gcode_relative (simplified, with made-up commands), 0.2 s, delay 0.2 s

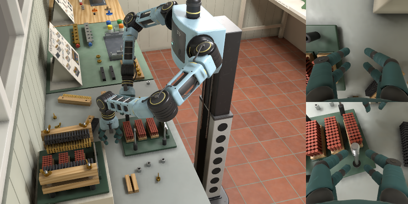R 368 -35 68, 19 67 -72, 96 -28 0, 34, tips 19 -25 131, 19 25 131, -19 23 130, -19 -23 130. L 477 141 66, 0 0 -100, 100 -3 0, 29, tips 19 23 131, 19 -23 131, -19 -23 131, -19 22 131. Base. Camera 564 1303 1115, -20 -78 -59, -97 25 -1

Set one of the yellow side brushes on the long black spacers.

T1 G91 G1 X10.9 Y-47.0 Z12.9 A-4.0 B1.6 C-9.5 S34.5
